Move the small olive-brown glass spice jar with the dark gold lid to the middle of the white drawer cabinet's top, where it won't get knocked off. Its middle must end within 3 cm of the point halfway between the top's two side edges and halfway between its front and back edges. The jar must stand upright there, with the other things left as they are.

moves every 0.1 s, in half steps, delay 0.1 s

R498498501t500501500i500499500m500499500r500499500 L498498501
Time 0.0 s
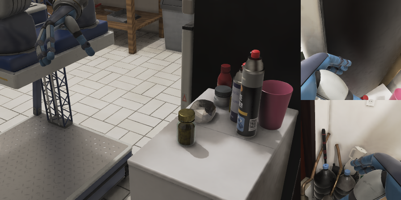C528 R456567423540572444433481428080t513490603i518589604m503589605r489590602e422472497 L524536516549563439434481428080t513510603i518411604m503411605r489410602e427466572

R511506506501496502500t500504501i500495501m500495500r500495500
R530518513504492505500t500505501i500495501
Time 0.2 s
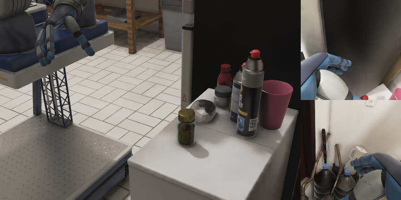C528 R457568424541573444434481427080t513491604i518587605m503588605r489588602e422472497 L524536516549563439434481428080t513510603i518411604m503411605r489410602e427466572

R550534519508486507500t500505501m500499500r500496500
R569544521509480509500t500510502i500495501m500499500
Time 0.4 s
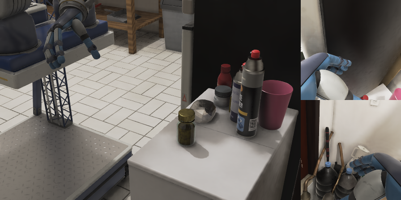C528 R463572425541575449439481423077t513495604i518584605m503585605r490585602e426474496 L524536516549563439434481428080t513510603i518411604m503411605r489410602e427466572

R581550524510476513500t500501500i500499500m500498500
R588552530513472514500t500498500i500501500m500498500
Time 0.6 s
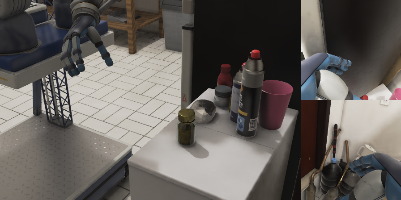C528 R469576427542578453444481419072t513499605i518582606m503585605r490584602e430475495 L524536516549563439434481428080t513510603i518411604m503411605r489410602e427466572

R588552530513472514500t500496499
R585552527514472516500
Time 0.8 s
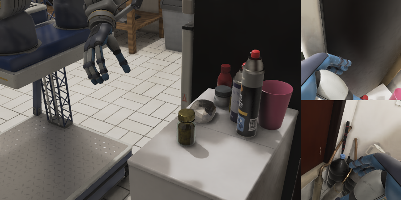C528 R482584432541583464457483411075t513496605i518584606m503584605r490584602e439480494 L524536516549563439434481428080t513510603i518411604m503411605r489410602e427466572

R584552525514470516500
R584552525514468516500
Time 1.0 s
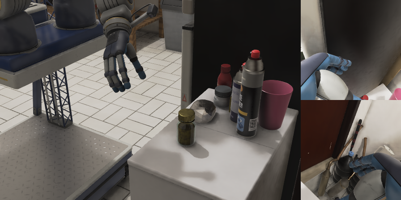C528 R491590435539588473468485406076t513495604i518584606m503584605r490584602e444484493 L524536516549563439434481428080t513510603i518411604m503411605r489410602e427466572

R580550527513470514500
R576548527512474512500
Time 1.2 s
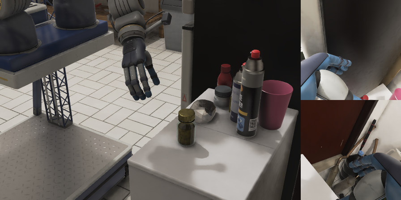C528 R498594437537591480478488403076t513495604i518584606m503584605r490584602e447486492 L524536516549563439434481428080t513510603i518411604m503411605r489410602e427466572

R561542523511478510500
R546532519508484507500
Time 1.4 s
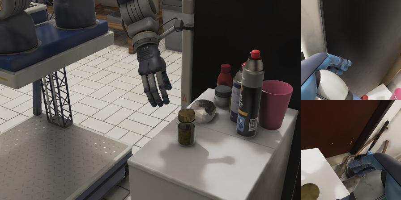C528 R508601441534593489489492401076t513495604i518584606m503584605r490584602e453492491 L524536516549563439434481428080t513510603i518411604m503411605r489410602e427466572

R527518512504490505500
hold
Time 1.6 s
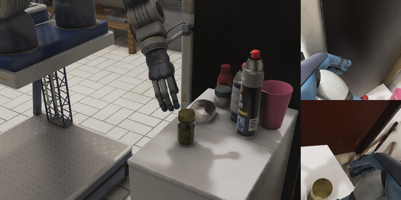C528 R511604442532594492493494400076t513495604i518584606m503584605r490584602e455494490 L524536516549563439434481428080t513510603i518411604m503411605r489410602e427466572

hold
hold
hold
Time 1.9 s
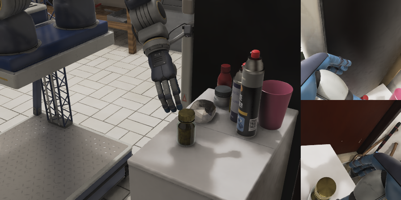C528 R511604442532594492494494400076t513495604i518584606m503584605r490584602e455494490 L524536516549563439434481428080t513510603i518411604m503411605r489410602e427466572

hold
R497496499
hold
R498496501
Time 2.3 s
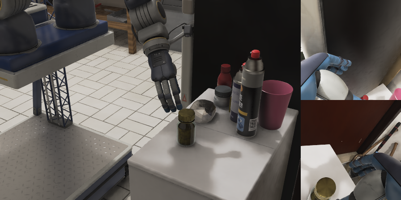C528 R511603442532594492493494400076t513495604i518584606m503584605r490584602e455494490 L524536516549563439434481428080t513510603i518411604m503411605r489410602e427466572

hold
hold
R504518500
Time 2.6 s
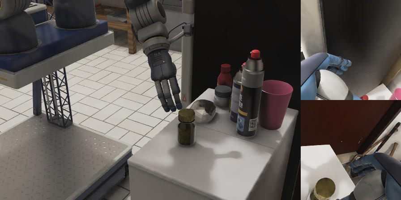C528 R511603442532594492493494400076t513495604i518584606m503584605r490584602e455494490 L524536516549563439434481428080t513510603i518411604m503411605r489410602e427466572

R511538500
R513552500
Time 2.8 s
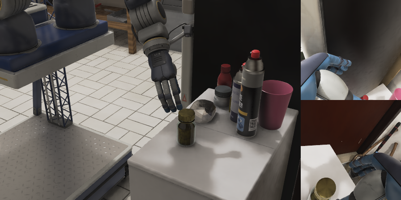C528 R512606442532594492494494400076t513495604i518584606m503584605r490584602e458497489 L524536516549563439434481428080t513510603i518411604m503411605r489410602e427466572

R514558502
R513556500
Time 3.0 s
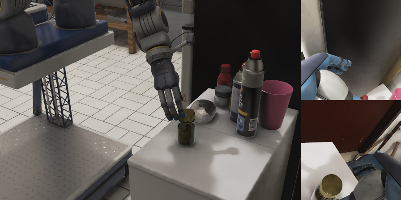C528 R513611442532594492494494400076t513495604i518584606m503584605r490584602e460500489 L524536516549563439434481428080t513510603i518411604m503411605r489410602e427466572

R512548501
R510536502
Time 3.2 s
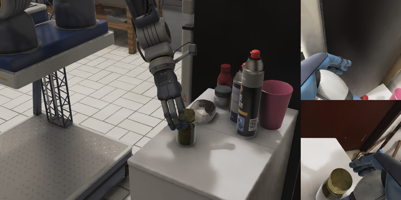C528 R515619442532594492493494400076t513495604i518584606m503584605r490584602e465507488 L524536516549563439434481428080t513510603i518411604m503411605r489410602e427466572

R508524503
R505510502
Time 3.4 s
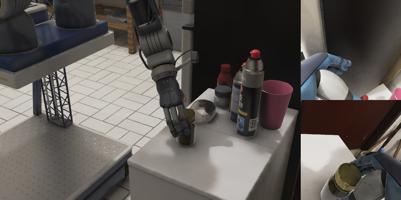C528 R517622442532594492494494400076t513495604i518584606m503584605r490584602e467510487 L524536516549563439434481428080t513510603i518411604m503411605r489410602e427466572

hold
hold
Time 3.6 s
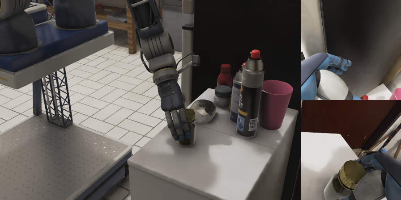C528 R517623442532594492494494400076t513495604i518584606m503584605r490584602e467510487 L524536516549563439434481428080t513510603i518411604m503411605r489410602e427466572

hold
Rt500513500i500489500m500488500r500488500
hold
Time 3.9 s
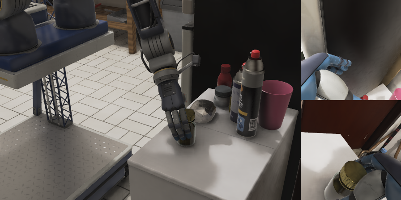C528 R517623442532594492494494400075t513496604i518583606m503583605r490583602e467510487 L524536516549563439434481428080t513510603i518411604m503411605r489410602e427466572

Rt500511500i500490500m500488500r500489500
Rt500511500i500490500m500488500r500488500
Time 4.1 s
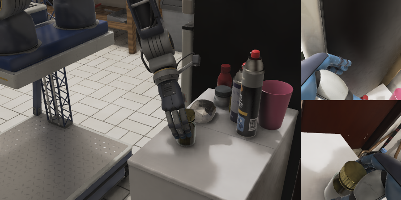C528 R517623442532594492494494400057t513505605i518575606m503575605r490575602e467510487 L524536516549563439434481428080t513510603i518411604m503411605r489410602e427466572

Rt500511500i500490500m500489500r500489500
Rt500498500i500491500m500495500r500495500
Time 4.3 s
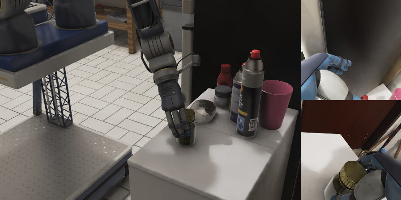C528 R517623442532594492493494400044t513511605i518568606m503567606r490567602e467510487 L524536516549563439434481428080t513510603i518411604m503411605r489410602e427466572

Rt500503499i500499499m500499499r500497500
Rt501516498i500495499m500497499
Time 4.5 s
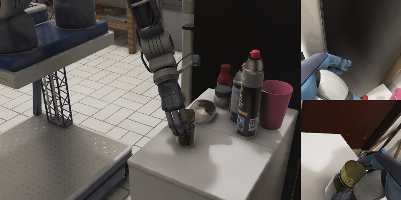C528 R517623442532594492493494400044t513509605i518565606m503565606r490563602e467510487 L524536516549563439434481428080t513510603i518411604m503411605r489410602e427466572

Rt502527494i500491498m500495498
R498498501t502526494i499487498m500493498
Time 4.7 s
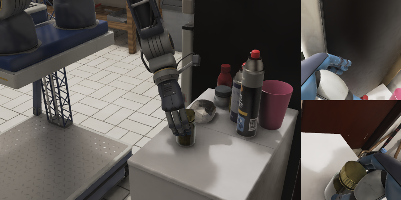C528 R517623442532594492493494400042t513511604i518566605m503566605r490562602e467510487 L524536516549563439434481428080t513510603i518411604m503411605r489410602e427466572

Rt501526494i499484497m500489498r500498500
hold
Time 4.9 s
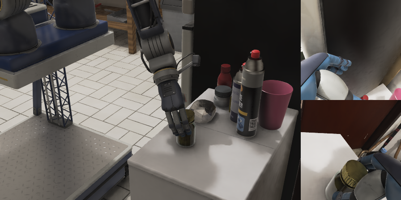C528 R517623442532594492493494400040t513514604i518567605m503567605r490562602e467510487 L524536516549563439434481428080t513510603i518411604m503411605r489410602e427466572

R501488502500498500500t500517496i500488498m501491498
R505472502
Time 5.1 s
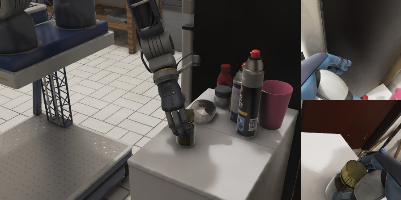C528 R517623442532594493494494400040t513513604i518567605m503566606r490560602e467510488 L524536516549563439434481428080t513510603i518411604m503411605r489410602e427466572

R519462507500490500500
R539464518500476500500
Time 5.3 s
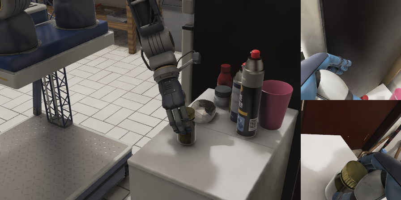C528 R518621442532594493494494400041t512513604i518566605m503566605r490560602e466509488 L524536516549563439434481428080t513510603i518411604m503411605r489410602e427466572

R553474524500468500500t502521496i499488498m500491498
R555486525500466500500t502524495i499487498
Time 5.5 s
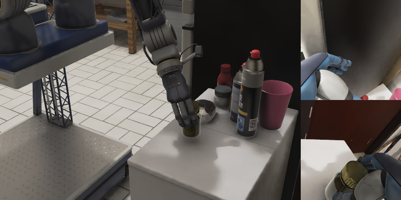C528 R522617444533594495503494400041t512512604i518566605m503566605r490560602e465506489 L524536516549563439434481428080t513510603i518411604m503411605r489410602e427466572

R558496526500470500500t503527494i499485498m500490498
R562502525500476500500t503526494
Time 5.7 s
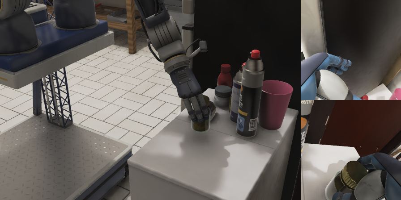C528 R528616447533594500516494401040t512513604i518566605m503566605r490560602e465507489 L524536516549563439434481428080t513510603i518411604m503411605r489410602e427466572

R553510520499484498500i499485497
R533518514m501489497
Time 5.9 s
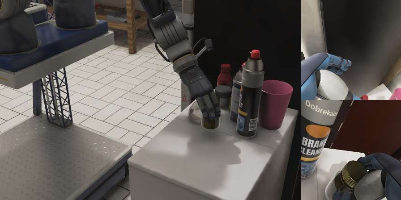C528 R535616450532595503525494403040t513513604i518566606m503566606r490560602e467509490 L524536516549563439434481428080t513510603i518411604m503411605r489410602e427466572

R515518509502498499500
R503508503
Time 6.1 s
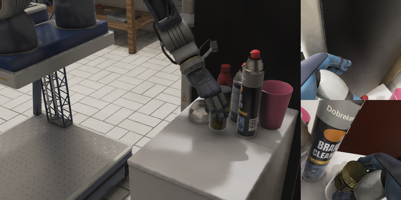C528 R540619452533594504528494404040t513513604i518566605m503566605r490560602e469513490 L524536516549563439434481428080t513510603i518411604m503411605r489410602e427466572

hold
hold
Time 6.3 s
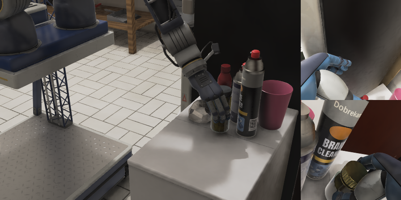C528 R540620452533594505528495404040t513513604i518566605m503566605r490560602e469513490 L524536516549563439434481428080t513510603i518411604m503411605r489410602e427466572

R500506500
R501516502
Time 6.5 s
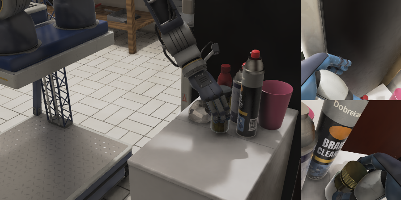C528 R540620452533594505528495404040t513513604i518566605m503566605r490560602e470514490 L524536516549563439434481428080t513510603i518411604m503411605r489410602e427466572

R499516503
R498510501
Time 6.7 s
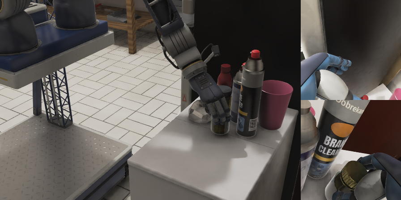C528 R540622452533594505528495404040t513513604i518566605m503566605r490560602e470515489 L524536516549563439434481428080t513510603i518411604m503411605r489410602e427466572

hold
hold
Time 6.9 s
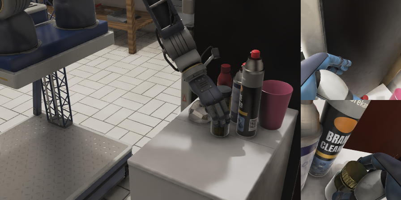C528 R540623452533594505528495404040t513513604i518566605m503566605r490560602e471516489 L524536516549563439434481428080t513510603i518411604m503411605r489410602e427466572

R498500501t500520496i499489498m500492498
Rt500507500i500496500m500497500
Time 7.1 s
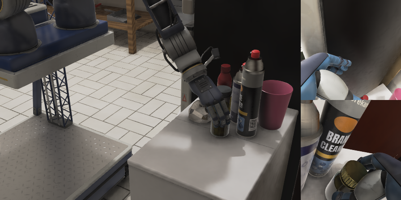C528 R540623452533594505528495404040t513513604i518566605m503566605r490560602e471516489 L524536516549563439434481428080t513510603i518411604m503411605r489410602e427466572

Rt500499500i500501500m500501500r500501500
Rt500497500i500503500m500503500r500504500
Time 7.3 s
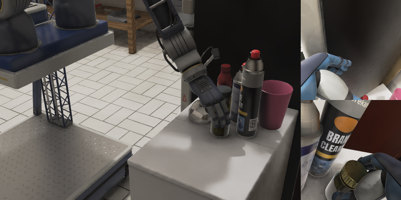C528 R540624452533594504528495404041t513512605i518566605m503566605r490560602e471516489 L524536516549563439434481428080t513510603i518411604m503411605r489410602e427466572

Rt500496500i500505500m500505500r500506500
Rt500484499i500516499m500516499r500519500
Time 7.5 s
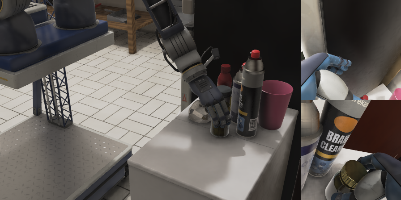C528 R540624452533594504528495404044t514511605i518568605m503567605r490561602e471516489 L524536516549563439434481428080t513510603i518411604m503411605r489410602e427466572

Rt499487500i500512500m500512500
Rt499492500i500506500r500513499
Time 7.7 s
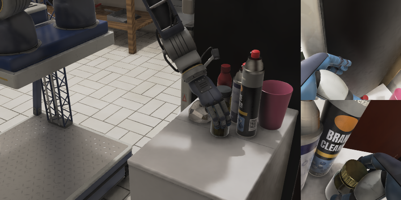C528 R540624452533594505528495404063t513502605i518578605m503577605r490573603e471516489 L524536516549563439434481428080t513510603i518411604m503411605r489410602e427466572

hold
Rr500502500
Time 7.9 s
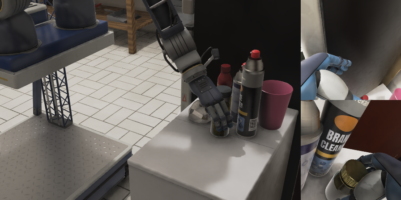C528 R540624452533594505528495404071t513497605i518581605m503581605r490580602e471516489 L524536516549563439434481428080t513510603i518411604m503411605r489410602e427466572

R497494499t500501500
R490478498
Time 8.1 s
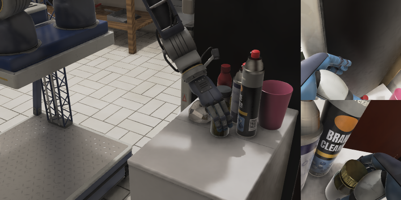C528 R540624452533594505528495404070t512497605i518581606m503581605r489582602e471516489 L524536516549563439434481428080t513510603i518411604m503411605r489410602e427466572

R483456497
R476434496
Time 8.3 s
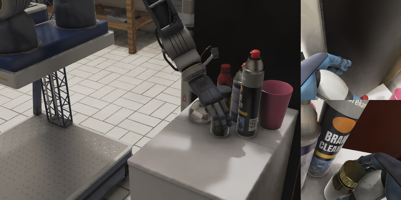C528 R540622452533594505528495404070t512498605i518581606m503581605r489582602e470514489 L524536516549563439434481428080t513510603i518411604m503411605r489410602e427466572

R467420495
R457416498
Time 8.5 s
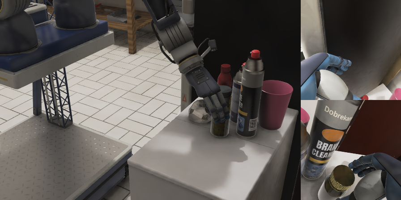C528 R536613451533594504528495404070t512498605i518581606m503581605r489581602e464505490 L524536516549563439434481428080t513510603i518411604m503411605r489410602e427466572

R448418502499500503500
R443430504
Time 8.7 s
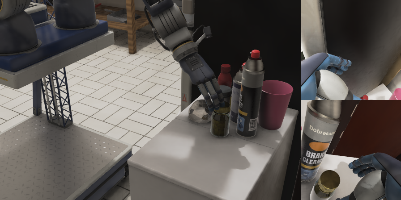C528 R531604451533594504528495404070t512498605i518581606m503581605r489581602e458496492 L524536516549563439434481428080t513510603i518411604m503411605r489410602e427466572

R444444508500500504500
R452460506
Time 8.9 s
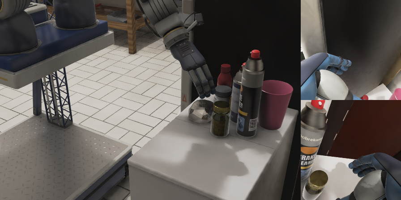C528 R525597451532595504528494404070t512498605i518581606m503581605r489581602e452490494 L524536516549563439434481428080t513510603i518411604m503411605r489410602e427466572

R466472507
R480484505
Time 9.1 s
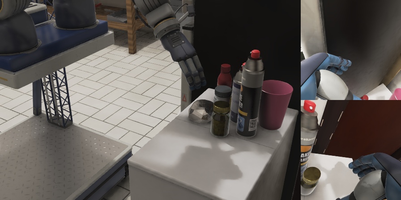C528 R521593452531595504528495404070t512498605i518581606m503581605r489581602e450488495 L524536516549563439434481428080t513510603i518411604m503411605r489410602e427466572

hold
hold
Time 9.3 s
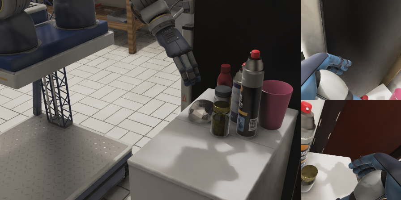C528 R519592452531595504528495404070t512498605i518581606m503581605r489581602e448487495 L524536516549563439434481428080t513510603i518411604m503411605r489410602e427466572

R500498500
hold
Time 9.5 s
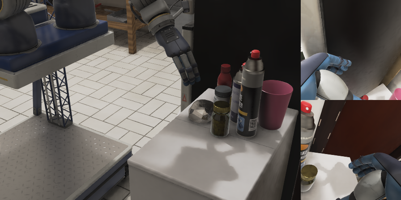C528 R519592452530595504528495404070t512498605i518581606m503581605r489581602e448486496 L524536516549563439434481428080t513510603i518411604m503411605r489410602e427466572

hold
hold
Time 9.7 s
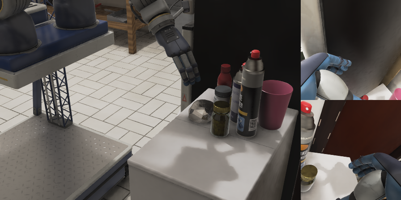C528 R519592452530595504528495404070t512498605i518581606m503581605r489581602e448486496 L524536516549563439434481428080t513510603i518411604m503411605r489410602e427466572

hold
hold
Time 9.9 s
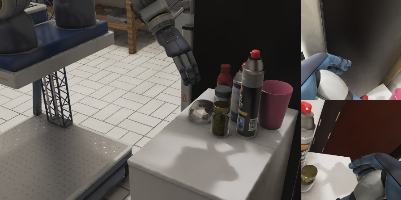C528 R519592452530595504528495404070t512498605i518581606m503581605r489581602e448487496 L524536516549563439434481428080t513510603i518411604m503411605r489410602e427466572

hold
hold
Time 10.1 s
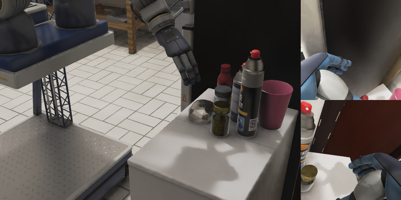C528 R519592452530595504528495404070t512498605i518581606m503581605r489581602e448487496 L524536516549563439434481428080t513510603i518411604m503411605r489410602e427466572

hold
hold
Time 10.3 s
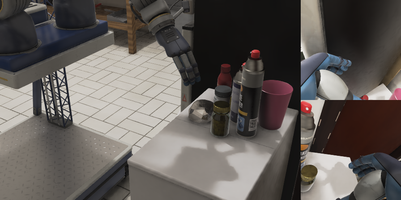C528 R519592452530595504528495404070t512498605i518581606m503581605r489581602e448487496 L524536516549563439434481428080t513510603i518411604m503411605r489410602e427466572

done
